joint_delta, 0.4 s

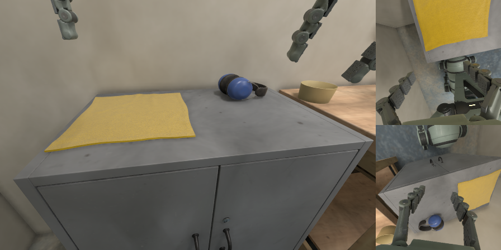R joints 3 121 43 114 -39 93 -109, 359 -237 190, 22 22 -95, 39 88 29, 70. L joints 157 34 -123 89 141 -103 45, 448 177 211, 0 0 -100, 0 -100 0, 116. Torso joints 235. Camera 157 -14 220, 86 -13 -50, -16 -99 0

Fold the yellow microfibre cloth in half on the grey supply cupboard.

R683203372623349512755475 L500501500501499501500500
